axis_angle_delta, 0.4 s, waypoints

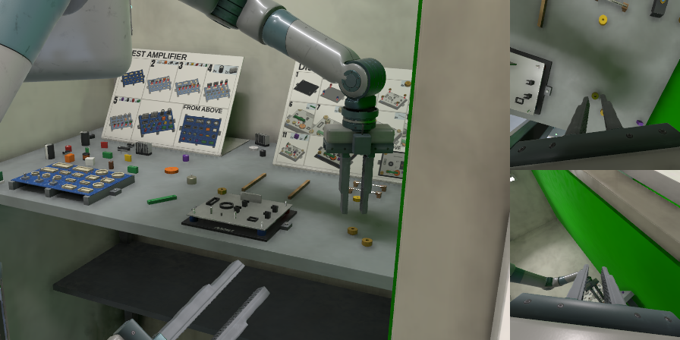R 221 -216 169, 81 36 46, 59 -43 -69, 30. L 592 205 59, 0 0 -100, 96 -29 0, 28. Base. Camera 23 -802 512, 32 89 -31, 94 -33 1

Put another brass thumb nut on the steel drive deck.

left position: -0.1 -0.1 -4.2
base: 0.0 0.0 0.0
